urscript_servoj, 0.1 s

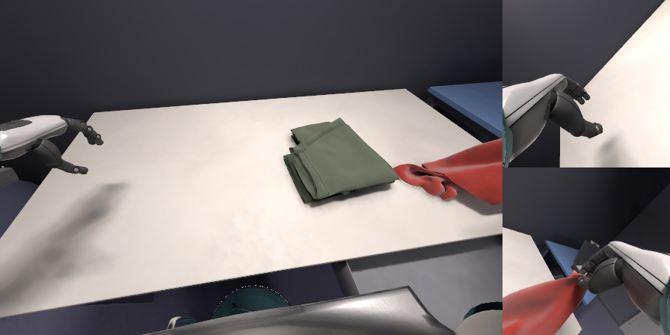R joints 108 119 -72 109 -129 64 -132, 342 -726 1091, 30 -36 -89, 50 -73 46, 1, tips 16 40 123, 21 56 125, 4 56 125. L joints 31 85 -9 136 61 -60 44, 484 316 983, 25 -4 -97, -95 17 -26, 56, tips 15 -11 125, 22 -82 125, 4 -83 125. Torso joints 213. Base. Head -8 52. Camera 183 -10 1259, 61 -8 -79, -14 -99 0
servoj([1.8814, 2.0814, -1.2587, 1.9004, -2.2511, 1.1137, -2.3086]) # right
rq_move(252) # right
set_thumb([0.016, 0.040, 0.123]) # right
set_index([0.021, 0.056, 0.125]) # right
set_middle([0.004, 0.056, 0.125]) # right
servoj([0.5480, 1.4818, -0.1507, 2.3782, 1.0566, -1.0523, 0.7660]) # left
rq_move(105) # left
set_thumb([0.015, -0.011, 0.125]) # left
set_index([0.022, -0.082, 0.125]) # left
set_middle([0.004, -0.083, 0.125]) # left
set_torso([0.213])
set_base([0.000, 0.000, 0.0000])
set_head([-0.1380, 0.9085])

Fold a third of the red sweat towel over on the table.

servoj([1.9128, 2.0961, -1.1898, 1.9857, -2.2456, 1.1731, -2.3396]) # right
rq_move(255) # right
set_thumb([0.016, 0.046, 0.121]) # right
set_index([0.021, 0.050, 0.123]) # right
set_middle([0.004, 0.053, 0.124]) # right
servoj([0.5417, 1.4775, -0.1560, 2.3764, 1.0467, -1.0487, 0.7663]) # left
rq_move(104) # left
set_thumb([0.015, -0.012, 0.125]) # left
set_torso([0.216])
set_base([0.000, 0.000, 0.0005])
